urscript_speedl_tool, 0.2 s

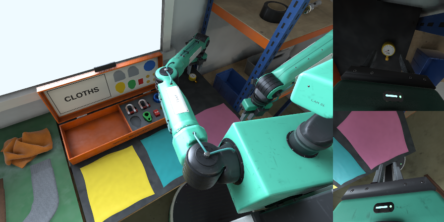R 406 674 478, 0 100 0, 98 0 19, 27. L 221 773 902, 0 100 0, 89 0 45, 67. Base. Camera 842, 5 80 60, 100 -6 0

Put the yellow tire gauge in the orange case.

speedl(in_tool([0.000, 0.000, 0.000, 0.00, 0.00, 0.00]), a=5) # right
rq_move(192) # right
speedl(in_tool([0.001, 0.000, 0.082, 0.00, 0.00, -0.03]), a=5) # left
rq_move(114) # left
set_base([0.000, 0.000, 0.00])
